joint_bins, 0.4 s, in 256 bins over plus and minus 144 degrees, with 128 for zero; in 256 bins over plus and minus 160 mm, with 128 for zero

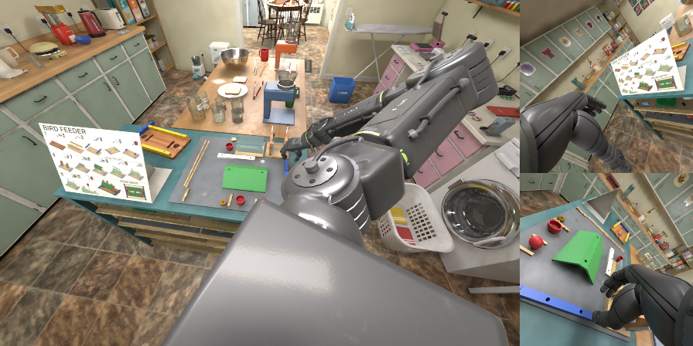R joints 57 119 -109 107 -16 12 87, 228 -564 135, 1 -10 -100, 99 15 0, 30, tips 13 18 104, 20 61 105, 5 60 106, -8 34 56, -18 33 50. L joints 92 62 -96 125 43 -56 64, 531 171 313, 25 -7 -97, -93 25 -26, 81, tips 13 10 103, 18 -89 104, 3 -90 105, -11 -90 102, -24 -88 86. Torso joints 873. Base. Head -60 52. Camera 89 -66 676, 31 -53 -79, -87 -50 0

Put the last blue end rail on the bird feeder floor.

139 125 117 123 128 132 119 95 128 128 128 128 128 128 128 128 128 128 128 128 128 128 128 128 128 128 128 128 128 128 255 128 128 128 128 128 128 128 128 128 128 128 128 128 128 128 128 128 128 128 128 128
